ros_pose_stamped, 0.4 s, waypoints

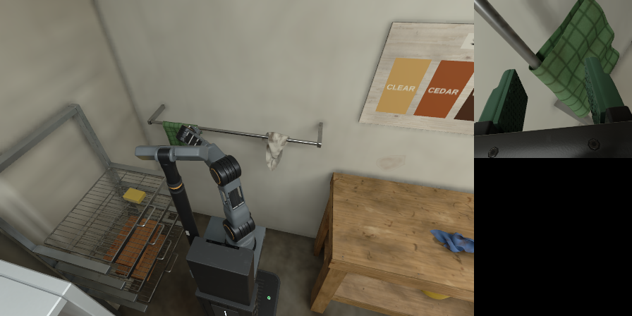R 440 339 1291, 72 12 -68, -68 34 -65, 57. Camera -519 -208 2147, 69 23 -69, 27 -96 -5
pose: {position: {x: 0.4405, y: 0.3392, z: 1.2907}, orientation: {x: -0.545, y: 0.738, z: -0.180, w: 0.355}}
gripper: {position: 0.0566}

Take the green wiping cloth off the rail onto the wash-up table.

pose: {position: {x: 0.4962, y: 0.4682, z: 1.3024}, orientation: {x: -0.650, y: 0.598, z: -0.272, w: 0.382}}
